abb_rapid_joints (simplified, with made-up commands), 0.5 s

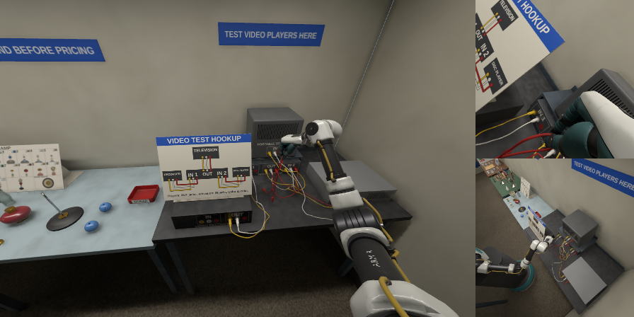R joints 45 45 83 62 -83 -22, 583 -458 289, 19 8 -98, 91 37 21, 0, tips 15 44 125, 17 50 125, 7 45 63, -10 43 56, -22 42 51. Torso joints 367. Base. Head -21 32. Camera 88 -38 688, 77 -31 -56, -37 -93 1
MoveAbsJ [44.5,45.2,83.4,62.1,-83.2,-22.2], v10, fine, tool0;
g_MoveTo 0.0;
Set_thumb [14.8,43.8,125.0];
Set_index [16.8,50.2,125.1];
Set_middle [6.5,44.8,62.7];
Set_ring [-10.4,43.3,56.0];
Set_little [-21.8,41.8,50.9];
Set_torso [367.5];
Set_base [0.0,0.0,0.0];
Set_head [-21.4,32.3];

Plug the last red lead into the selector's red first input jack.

MoveAbsJ [36.4,50.1,88.3,68.0,-78.3,-19.3], v80, fine, tool0;
Set_thumb [17.4,63.6,117.4];
Set_index [20.5,32.0,116.7];
Set_middle [6.6,44.8,62.6];
Set_ring [-10.6,43.6,55.9];
Set_little [-21.4,41.8,50.9];
